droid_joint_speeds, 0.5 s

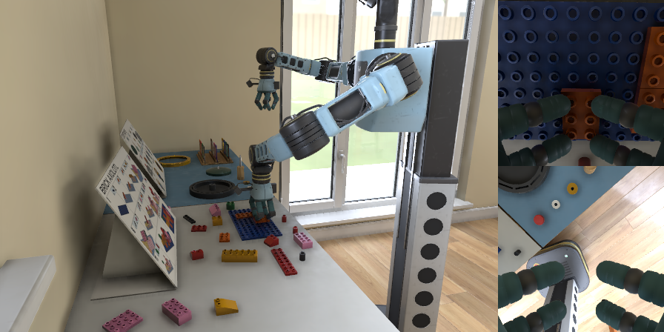R joints 84 75 -71 112 -87 103 -33, 421 -340 317, 0 0 -100, -34 -94 0, 22, tips 19 -19 109, 19 19 109, -19 20 109, -19 -20 109. L joints 62 27 -98 91 -117 71 0, 415 77 16, 0 0 -100, 34 -94 0, 14, tips 19 15 108, 19 -15 109, -19 -15 109, -19 15 109. Torso joints 714. Base. Camera 336 1191 511, 10 -96 -27, -99 -10 -1

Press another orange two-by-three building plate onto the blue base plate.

[0.00, 0.00, 0.00, 0.00, 0.00, 0.00, 0.00, 0.80, 0.000, 0.000, 0.000, 0.000, 0.000, 0.000, 0.000, 0.000, 0.000, 0.000, 0.000, 0.000, 0.00, -0.01, 0.00, -0.01, 0.01, 0.01, -0.01, 1.00, 0.000, 0.000, 0.000, 0.000, 0.000, 0.000, 0.000, 0.000, 0.000, 0.000, 0.000, 0.000, 0.000, 0.000, 0.000, 0.000]
